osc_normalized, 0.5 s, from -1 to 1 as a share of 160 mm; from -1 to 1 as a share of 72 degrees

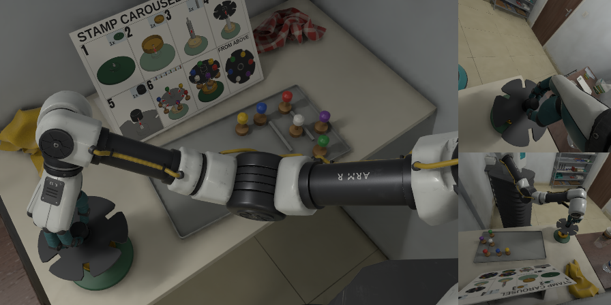R 572 -265 168, 0 0 -100, 36 93 -1, 21, tips 14 28 124, 24 64 125, 7 65 125, -10 40 63, -21 39 57. Base. Camera 322 15 885, -3 -52 -85, -100 3 2

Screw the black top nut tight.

[-0.002, 0.007, -0.001, -0.001, -0.001, -0.776, 0.85, 0.001, 0.007, 0.001, -0.003, -0.007, 0.000, -0.002, -0.008, -0.001, 0.001, 0.002, -0.031, 0.000, 0.001, -0.026, 0.000, 0.000, 0.000]
